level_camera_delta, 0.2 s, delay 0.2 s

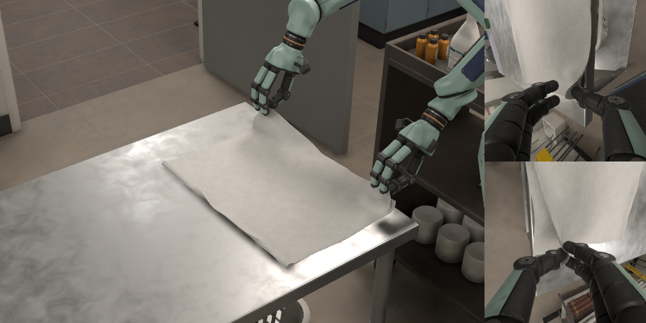R 60 1117 1881, -39 88 -28, -72 -48 -51, 0, tips 0 -7 177, 15 5 179, -15 9 178. L 340 1142 1549, -58 71 -41, 58 71 41, 20, tips 0 22 176, 15 -21 178, -15 -21 178. Camera 1191, 0 57 82, 100 0 0

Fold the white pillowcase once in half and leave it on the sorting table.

R500500500500500500501t500527485i500480490m500480490 L500500500500500500488t500494500i500506500m500506500
